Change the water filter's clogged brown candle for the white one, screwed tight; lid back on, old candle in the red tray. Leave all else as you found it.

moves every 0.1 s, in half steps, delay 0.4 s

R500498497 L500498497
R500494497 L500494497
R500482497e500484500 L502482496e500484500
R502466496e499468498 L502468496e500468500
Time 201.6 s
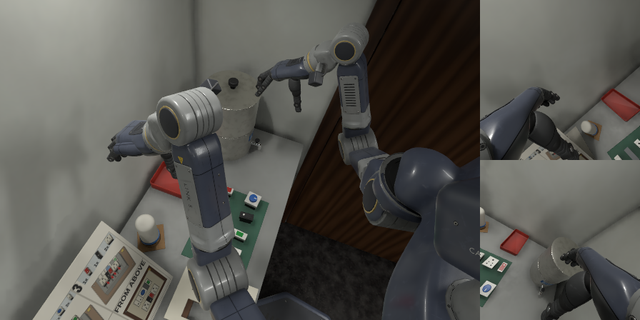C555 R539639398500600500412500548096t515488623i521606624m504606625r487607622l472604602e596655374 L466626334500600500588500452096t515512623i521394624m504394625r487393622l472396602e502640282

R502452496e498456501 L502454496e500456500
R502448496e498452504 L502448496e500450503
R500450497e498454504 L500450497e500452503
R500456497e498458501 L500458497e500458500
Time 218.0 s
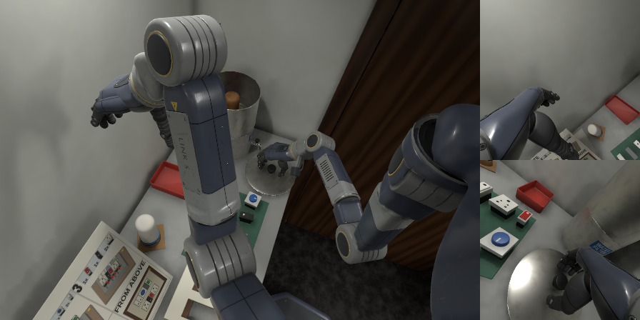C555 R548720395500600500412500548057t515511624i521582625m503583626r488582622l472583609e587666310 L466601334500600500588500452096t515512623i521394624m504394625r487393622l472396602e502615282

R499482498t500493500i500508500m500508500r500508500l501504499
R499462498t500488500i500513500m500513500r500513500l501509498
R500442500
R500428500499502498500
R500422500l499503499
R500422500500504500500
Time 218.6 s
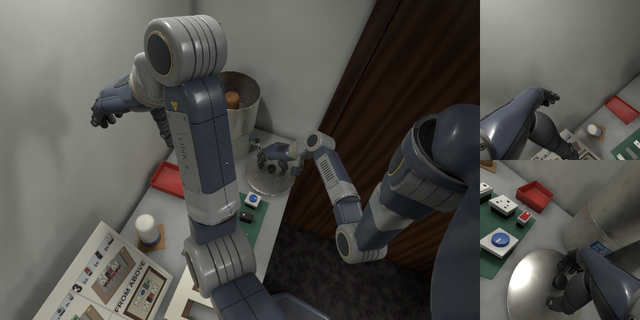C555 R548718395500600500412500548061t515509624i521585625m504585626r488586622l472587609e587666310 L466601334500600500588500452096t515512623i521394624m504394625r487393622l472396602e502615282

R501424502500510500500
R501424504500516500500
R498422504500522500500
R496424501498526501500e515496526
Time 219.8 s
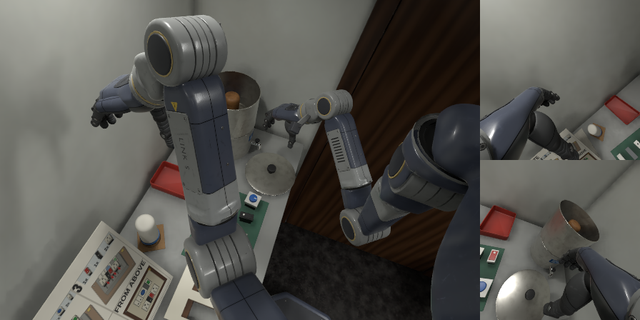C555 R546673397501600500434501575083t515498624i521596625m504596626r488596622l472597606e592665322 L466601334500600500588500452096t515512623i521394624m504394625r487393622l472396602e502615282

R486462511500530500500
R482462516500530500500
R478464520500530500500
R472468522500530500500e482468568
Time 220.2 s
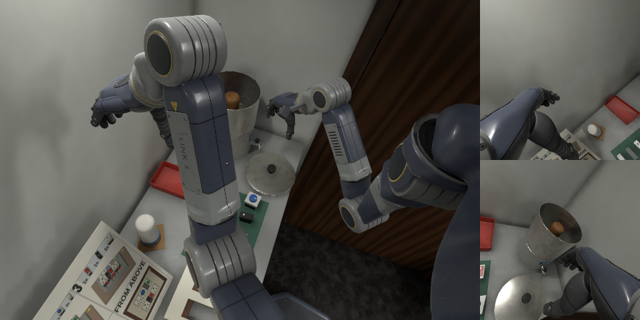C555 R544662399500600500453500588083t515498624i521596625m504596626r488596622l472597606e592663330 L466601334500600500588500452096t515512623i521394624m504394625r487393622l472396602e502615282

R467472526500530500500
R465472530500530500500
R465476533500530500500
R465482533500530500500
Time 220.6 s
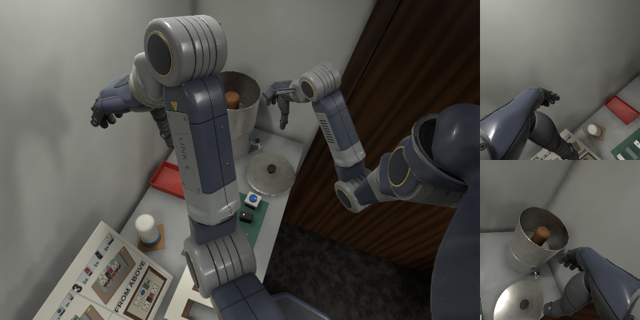C555 R540654402500600500474500597083t515498624i521596625m504596626r488596622l472597606e590659343 L466601334500600500588500452096t515512623i521394624m504394625r487393622l472396602e502615282

R465488530500530500500
R465492527503530500500
R465496527503528500500
R467498529500528500500
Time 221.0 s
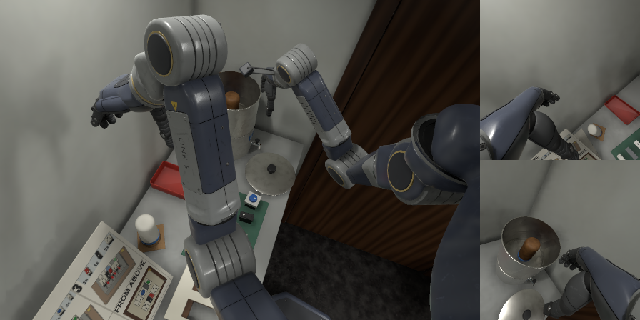C555 R533649410500600499497501600083t515498624i521596625m504596626r488596622l472597606e583651356 L466601334500600500588500452096t515512623i521394624m504394625r487393622l472396602e502615282

R467502529500530500500
R468506527503530500500
R465508530503530500500
R462512532500530500500e454460516
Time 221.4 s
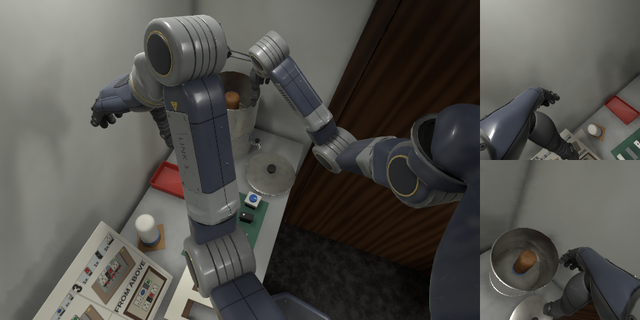C555 R525648417500600500520500598083t515498624i521596625m504596626r488596622l472597606e574645362 L466601334500600500588500452096t515512623i521394624m504394625r487393622l472396602e502615282

R462514532500530500500
R463516531501528502500
R470514526501524502500
R478512520503516500500
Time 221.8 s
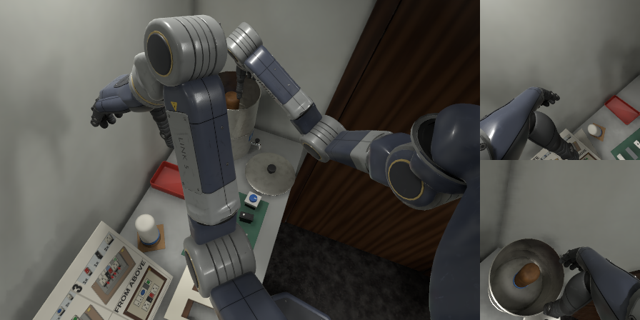C555 R517649424500600500542500591083t515498624i521596625m504596626r488596622l472597606e564638366 L466601334500600500588500452096t515512623i521394624m504394625r487393622l472396602e502615282

R489506509503508500500
hold
hold
R505506496
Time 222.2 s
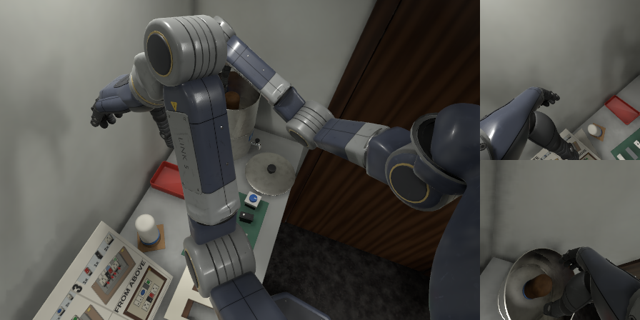C555 R509653431500600499560501580083t515498624i521596625m504596626r488596622l472597606e554629368 L466601334500600500588500452096t515512623i521394624m504394625r487393622l472396602e502615282

R505516496
R505528496
R505536496
R505542496
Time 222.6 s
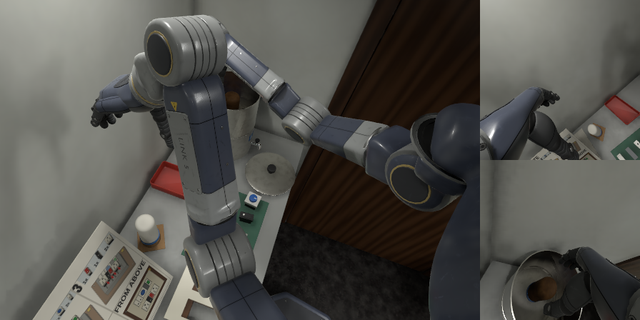C555 R508654433500600500563500578083t515498624i521596625m504596626r488596622l472597606e552628368 L466601334500600500588500452096t515512623i521394624m504394625r487393622l472396602e502615282

R502544496
R502546496
R503542498
R503534498
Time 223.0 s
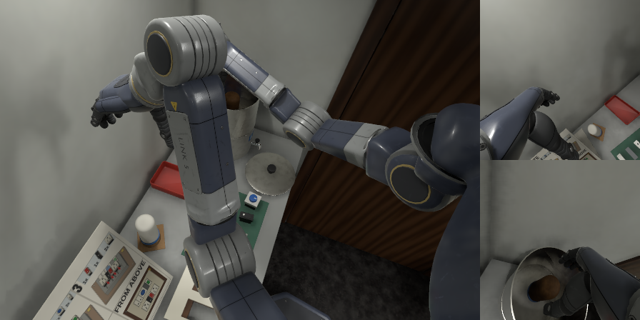C555 R508660433500600500563500578083t515498624i521596625m504596626r488596622l472597606e553631367 L466601334500600500588500452096t515512623i521394624m504394625r487393622l472396602e502615282

R500524497
hold
R502502496
hold
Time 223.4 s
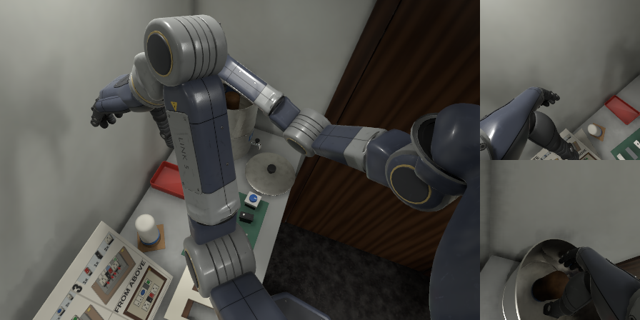C555 R509670433500600500563500578083t515498624i521596625m504596626r488596622l472597606e554634364 L466601334500600500588500452096t515512623i521394624m504394625r487393622l472396602e502615282

hold
Rt500505500i500496500m500496500r500497500l500497501
Rt500506500i500495500m500495500r500496500l501496502
Rt500506500i500495500r500496500
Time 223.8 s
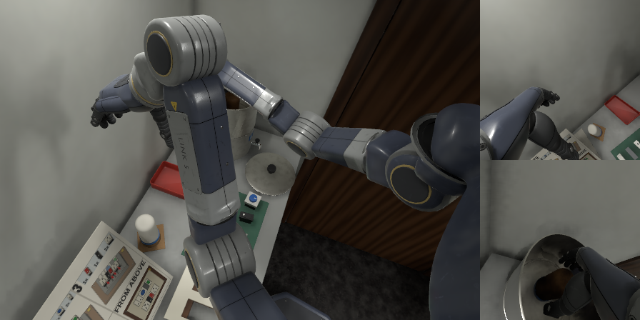C555 R509674433500600500563500578083t515498624i521596625m504596626r488596622l472597606e554635364 L466601334500600500588500452096t515512623i521394624m504394625r487393622l472396602e502615282

Rt500506500i500495500m500495500r500496500l500493502
Rt500506500i500495500m500495500r500496500l500492501
Rt500505500i500495500m500495500r500496500l500493501
Rt500505500i500495500m500495500r500496500l500495500
Rt500505500i500495500m500495500r500496500l500495500
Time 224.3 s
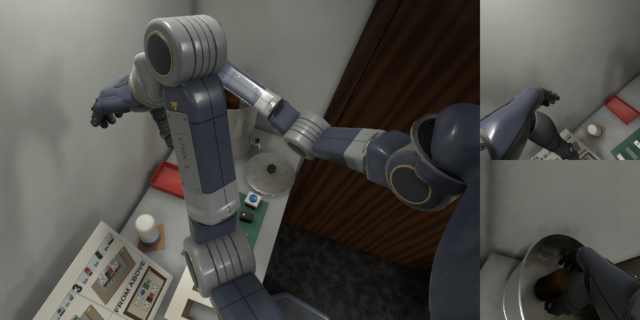C555 R509674433500600500563500578072t515504624i521590625m504591626r488592622l473593608e554635364 L466601334500600500588500452096t515512623i521394624m504394625r487393622l472396602e502615282

Rt500504500i500495500m500495500r500495500l500495500
Rt500504500i500495500m500495500r500495500l500495500
Rt500499500i500495500m500495500r500495500l500495500
Ri500495500m500494500r500495500l500495500
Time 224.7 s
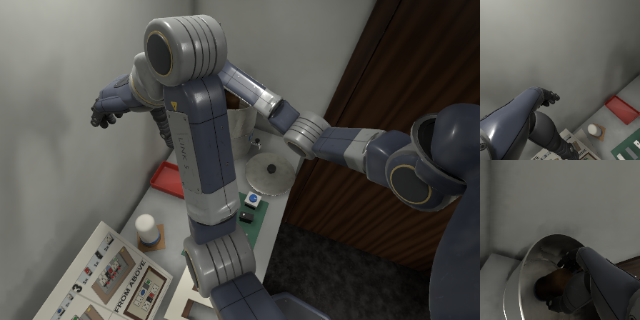C555 R509674433500600500563500578059t515511624i521584625m504584626r488587622l473583609e554635364 L466601334500600500588500452096t515512623i521394624m504394625r487393622l472396602e502615282

Ri500495500m500494500r500495500l500495500
Ri500495500m500494500r500495500l500495500
Ri500495500m500500499r500495500l500495500
Rt500503500i500499500m500498499r500493500l500498500
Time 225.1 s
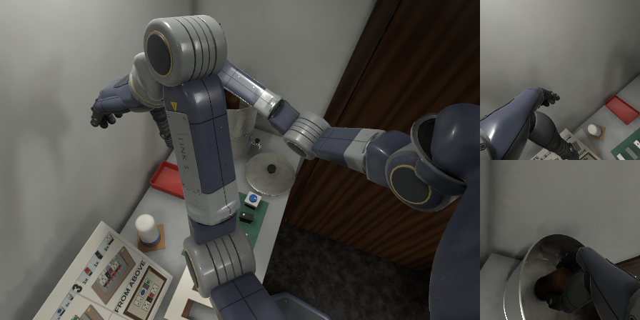C555 R509674433500600500563500578051t515513624i521578625m504579626r488582622l472577609e554635364 L466601334500600500588500452096t515512623i521394624m504394625r487393622l472396602e502615282

Rt500518498i499493498m500495498r500493500
Rt502532494i499486497m500490498
Rt503540488i499479494m500487496
Rt503539489m501486496
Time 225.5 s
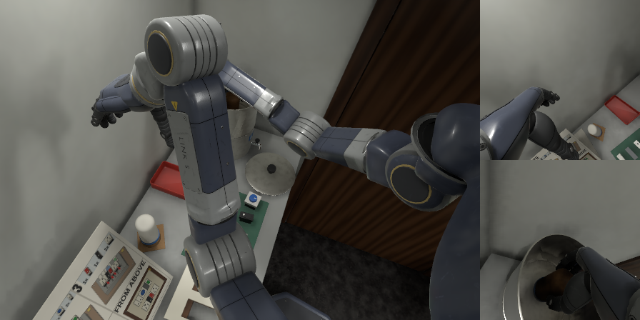C555 R509674433500600500563500578049t515511624i521573626m504575625r488575622l472570609e554635364 L466601334500600500588500452096t515512623i521394624m504394625r487393622l472396602e502615282

Rt503539488i499477493m501483495r500493498l500498500
hold
Rt502532492i499481495m500485496r500495498
Rt501534491i499480495
R502496496500494500500t502538489i499479494m501485496r501496499
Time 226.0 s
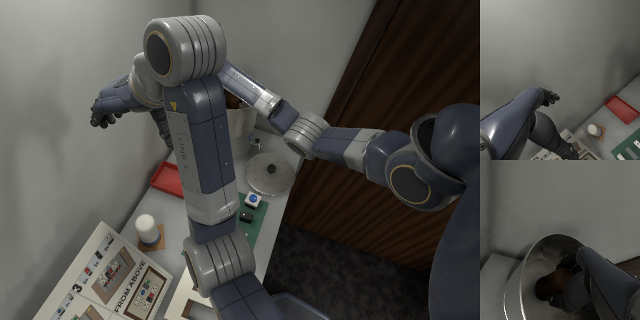C555 R508674433500600500563500578044t516516624i521573625m504576625r488569622l472570609e554635364 L466601334500600500588500452096t515512623i521394624m504394625r487393622l472396602e502615282

R502496496500488500500t502540488i499478494m501484496
R502496496500482500500t501537489i500479494m501485496
R499496496502478499500t499531493i500482496m501487497r500497499
R499496496502476499500t498535490i500480494m501487496r500497499
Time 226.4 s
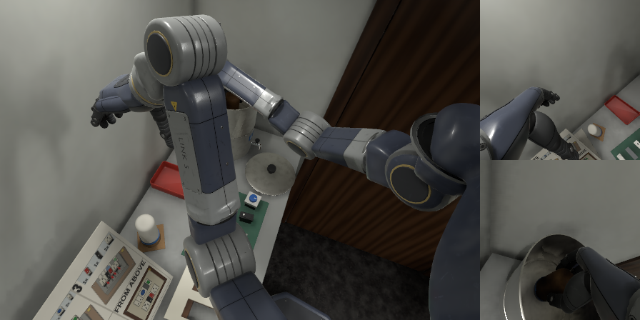C555 R509674433500600500562500578044t516515624i521572625m503575625r487568621l472568609e554635364 L466601334500600500588500452096t515512623i521394624m504394625r487393622l472396602e502615282

R498496497500474500500t496538488i499478493m501486495e522508503
R499496496500474500500t496540487i499477493m501485495
R501496494501474502500
R501496494501478502500t496540487
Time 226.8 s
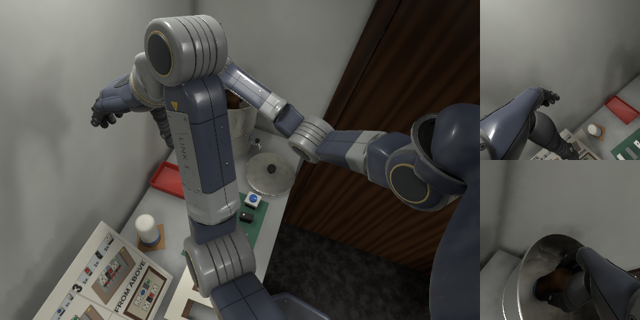C555 R509674433500600500553500585043t520515624i521572625m503574626r488566621l472568609e557638363 L466601334500600500588500452096t515512623i521394624m504394625r487393622l472396602e502615282

R502496496500484500500t495540487
R500496497
hold
hold
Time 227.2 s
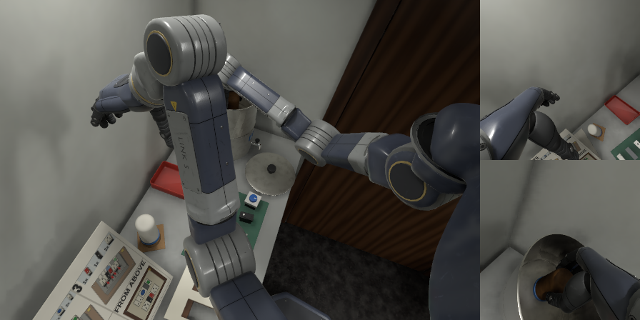C555 R508674432500600500534500594043t519515624i521572625m503574626r487566621l472568609e562641363 L466601334500600500588500452096t515512623i521394624m504394625r487393622l472396602e502615282

hold
Rt497521496i500488497m501492498r500498500
Rt501500500i500499500m500499500r500499500
Rt500499500i500501500m500501500r500502500l500502500
Rt500498500i500503500m500503500r500503500l500503500
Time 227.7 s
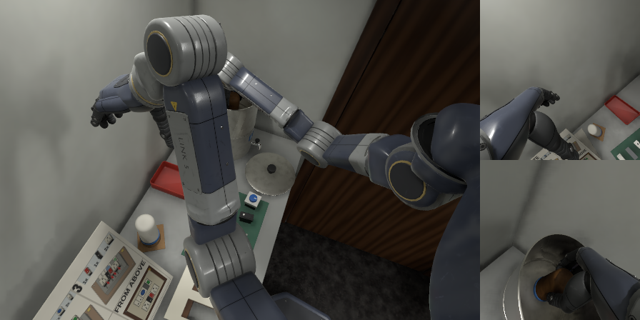C555 R508674432500600500530500596044t517515624i521572625m503574626r487566621l472568609e564642362 L466601334500600500588500452096t515512623i521394624m504394625r487393622l472396602e502615282

Rt499498500i500504500m500504500r500505500l500505500
Rt499495500i500507500m500507500r500512500l500512500
Rt498489499i500514500m500514499r500520500l500520499
Rt498486500i500518500m501517500r501519501l500521497
Rt498490500r500516500
Rm501506500
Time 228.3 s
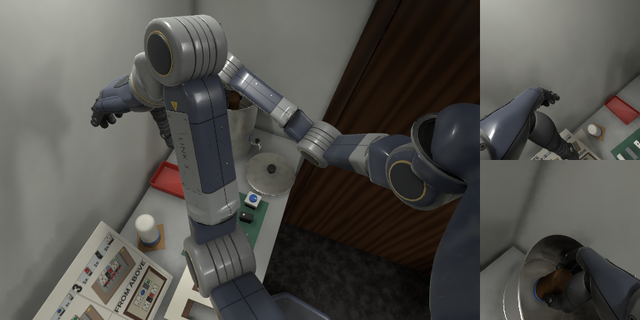C555 R508673432500600500529500596050t518512625i521575626m503577626r487570621l472571609e564642362 L466601334500600500588500452096t515512623i521394624m504394625r487393622l472396602e502615282

Rm500501499r500504499
Rt500501500l500501500
Rt500501500
Rl500501500
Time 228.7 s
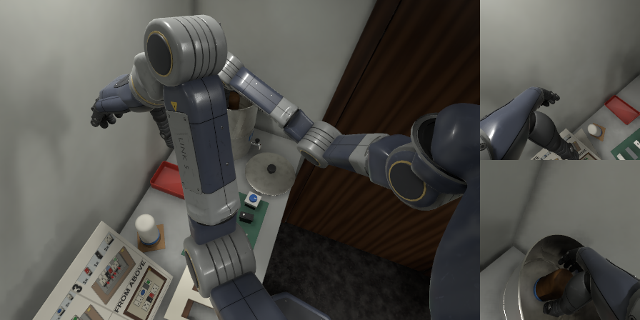C555 R508674432500600500529500596082t515498625i521594626m504595626r487592622l472594607e564642362 L466601334500600500588500452096t515512623i521394624m504394625r487393622l472396602e502615282

hold
hold
R502498496500492500500 L499506496504506502500t500492501i500508501m500508500r500509500l500506503
R502498496500484500500 L497512492505512503500t500489501i500512501m500512500r500512500l500509505
R501498494500476500500 L494518489508520504500t500487501i500513501m500512500r500512500
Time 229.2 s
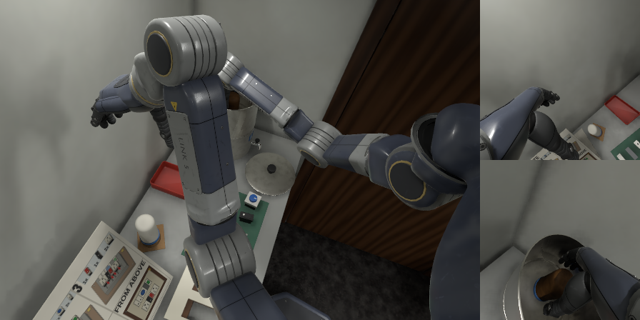C555 R508674432500600500529500596083t515498624i521595626m504596625r487596621l472596606e564642362 L466601334500600500588500452096t515512623i521394624m504394625r487393622l472396602e502615282

R499498496503468500500 L491522489511526504500t500488500i500511500m500512500r500512500l501506503
R498498497503464500500 L491528489512528506500t500488500i500511500m500512500r500512500l501509503
R499498496500466500500 L493530491512528506500t500489500i500510500m500511500r500511500l501510502
R499496496500466500500 L493530491512526506500t500490500i500504500m500502500r500505500l500508501
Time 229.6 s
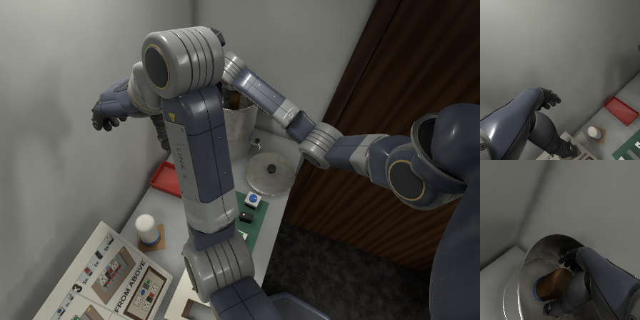C555 R508674432500600500521500598083t515498624i521595626m504596625r487596621l472596607e565642362 L466603334498600502584503446084t515503624i521405626m504403625r488403622l472402606e502617281

R499496496500466500500 L494530489512526506500t500499500i500502500m500502500r500502500l499498499
R499496496500466500500 L494530489512528506500t500494500i500504500m500503500r500501500l499500498
R501496494500466500500 L493528491513528507500t501482497i500511499m500508499l499499498
R501496494501464502500 L493528491513528507500t500497500i500502500m500501500l499500498
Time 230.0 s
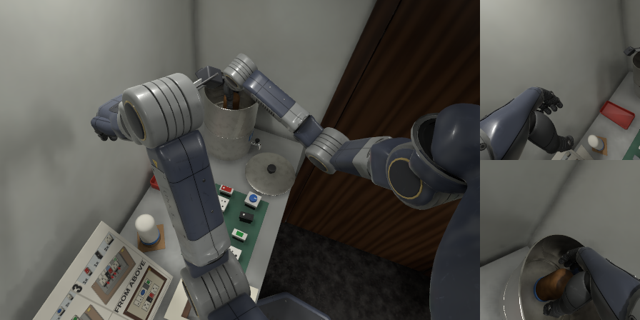C555 R508674432500600500495500600083t515498624i521595626m504596625r487596621l472596607e570645361 L463609333496599512571511431056t515489624i521418626m504417625r488417622l474416611e501627276

R499496493501464502500e521500504 L491528492512528506500t500507500i500496500m500499500
R502498493500466500500 L491528492512526506500i500494500
R502498496500466500500 L491528492512526506500
R502498496498466501500 L493528491512528506500
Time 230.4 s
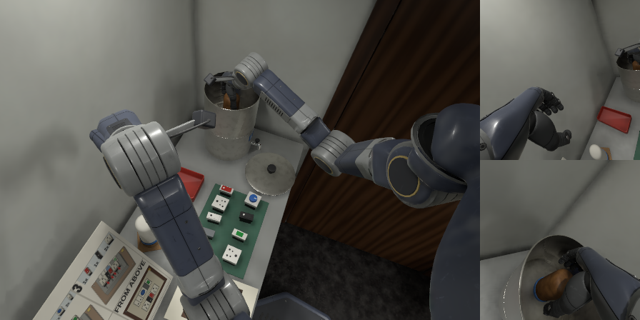C555 R507673431500600500469500595083t515498624i521595626m504596625r487596621l472596607e574647360 L462616332494597522554522419037t516476623i521426625m504422625r488419622l473418609e501637269

R502496496500466500500 L491528489512528506500
R502496496500466500500 L491530489512528506500
R502496496500468500500 L489528489512526506500
R502496496500472500500 L490528490512526506500
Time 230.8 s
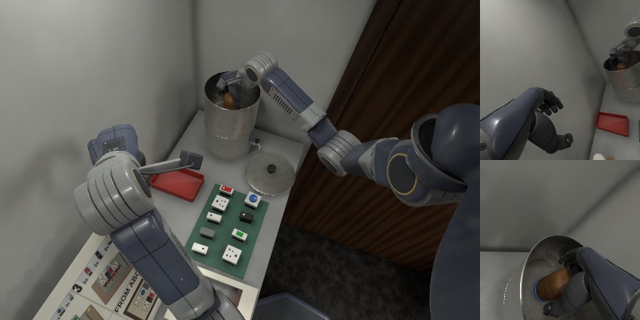C555 R507673430500600501445500584083t515498624i521595626m504596625r487596621l472596607e579647360 L460622331495595532535531412052t515486624i521420625m504420625r488419622l472417609e502644262

R500496497501480502500 L493528491512528506500
R500498497500490500500 L493530491512528506500
L493530491511526504500
L491524492510522503500
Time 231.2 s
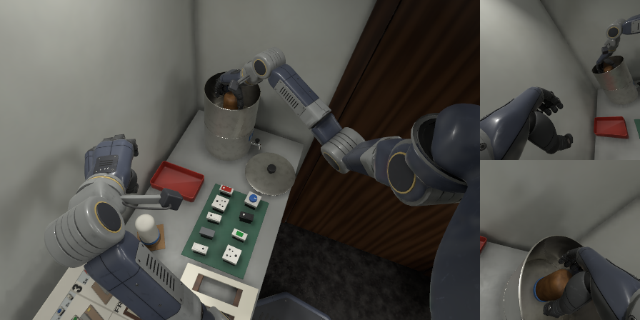C555 R507673430500600500428500569083t515498624i521595626m504596625r487596621l472596607e581646362 L458628330498592540517539410052t515487624i521420625m504420625r488419622l472417609e502648256

L495516494508516504500
hold
hold
hold
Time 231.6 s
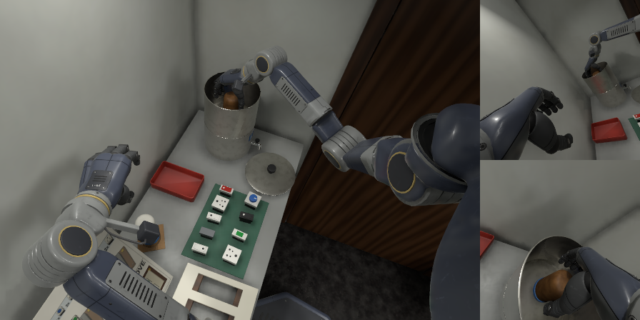C555 R507673430500600500422500562083t515498624i521595626m504596625r487596621l472596607e581645363 L456635329504588548495548413052t515487624i521420625m504420625r488419622l472417609e501650252

hold
L500500497
L502500496500502500500
hold
L502498496
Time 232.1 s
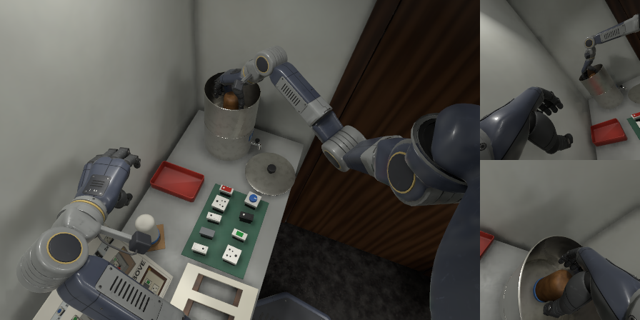C555 R507673430500600500422500562083t515498624i521595626m504596625r487596621l472596607e581645363 L455636328505586550490550414052t515487624i521420625m504420625r488419622l472417609e501650252

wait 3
R497498492 B501500498
R491498489500498500500 B501499496
R487498487500496500500 B502499493
R483498485500496500500 B503498491
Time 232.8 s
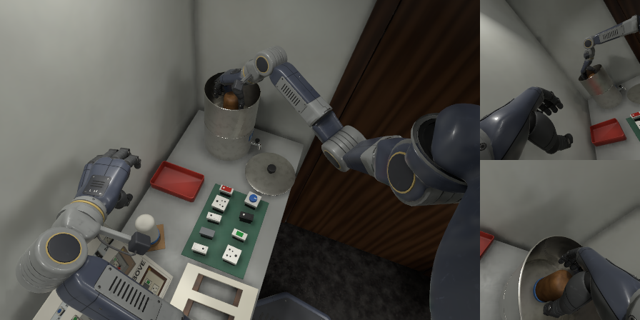C555 R507673430500600500422500562083t515498624i521595626m504596625r487596621l472596607e581645363 L456636328506586550489550414052t515487624i521420625m504420625r488419622l472417609e501650252

R477498480500496500500 B504498489
R473498475500494500500 B504498488
R472498474500494500500 B504498486
R467498470501494502500e491498502 B505497484
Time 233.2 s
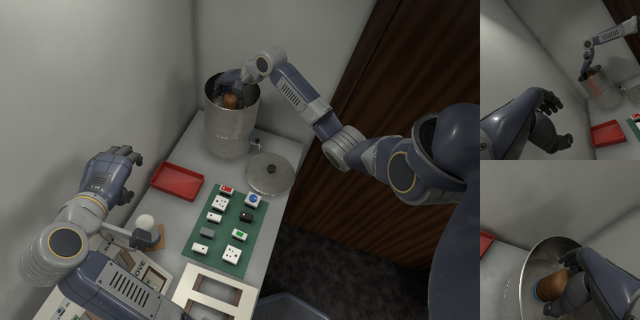C555 R507673430500600500422500562083t515498624i521595626m504596625r487596621l472596607e581645363 L456636330506586550488550414052t515487624i521420625m504420625r488419622l472417609e500650253

R464498467501494502500 B505496482
R463498468500492500500 B506496480
R460498465500492500500 B506497479
R456498463500492500500 B507497479
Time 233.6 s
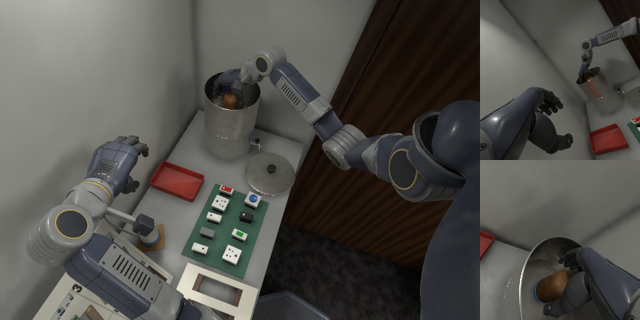C555 R507673430500600500421500562083t515498624i521595626m504596625r487596621l472596607e582645364 L458636337509586550485550415052t515487624i521420625m504420625r488419622l472417609e499650257

R454498460500490500500 B507496478
R454498460500490500500 B507495477
R454498460500490500500 B507495477
R454498460500490500500 B507496477
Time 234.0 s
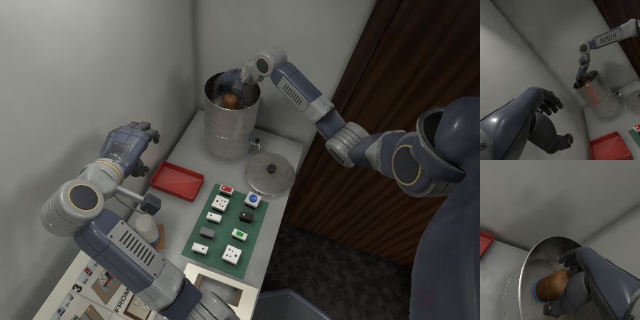C555 R507673430500600501422500562083t515498624i521595626m504596625r487596621l472596607e584645366 L462636347512587549479550416052t515487624i521420625m504420625r488419622l472417609e498650264

R452498459500492500500 B507496476
R452498459501492502500 B507496476
R452498459501490502500e482494504 B507496477
R455498462498490501500 B507496478
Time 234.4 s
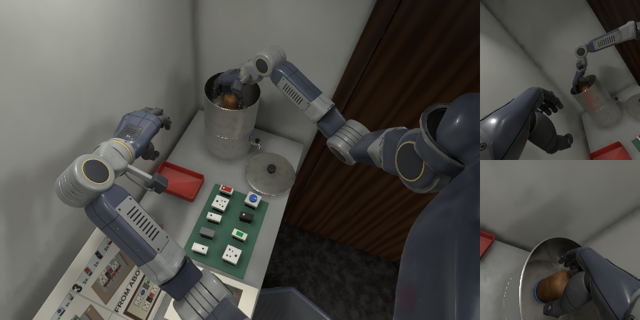C555 R507673430501600500421500562083t515498624i521595626m504596625r487596621l472596607e586645368 L467636358515586548474550418052t515487624i521420625m504420625r488419622l472417609e497650273

R458496462500492500500 B507496478
R460498465500492500500 B506496479
R461498467500492500500 B506496481
R464498467500492500500 B506497482
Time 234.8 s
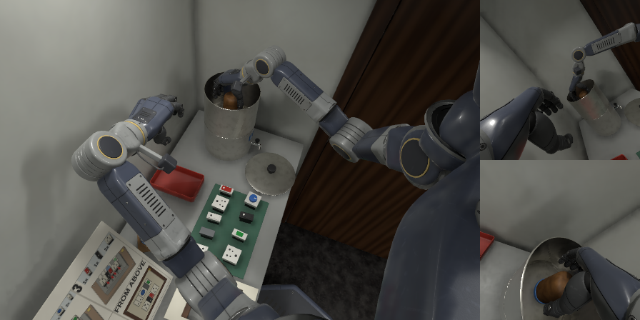C555 R506673430500600501421500562083t515498624i521595626m504596625r487596621l472596607e588645370 L473636368518586547468550420052t515487624i521420625m504420625r488419622l472417609e497650282

R467498470500494500500 B505497483
R470498475500494500500 B504497485
R474496477500494500500 B504498487
R480498480 B504498489
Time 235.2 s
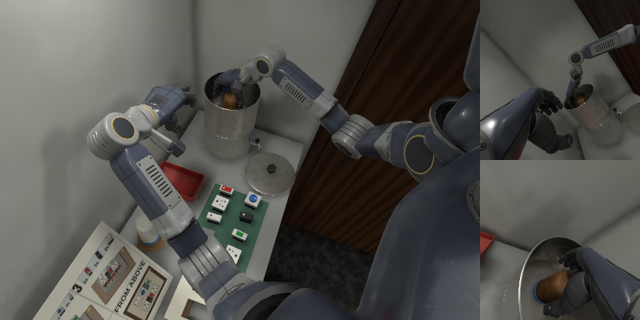C555 R507673430500600500422500562083t515498624i521595626m504596625r487596621l472596607e590644373 L478636377521586546463550422052t515487624i521420625m504420625r488419622l472417609e497650289

R482498484501496502500 B503498491
R485498487 B502499493
R491498489500498500500 B501500495
hold
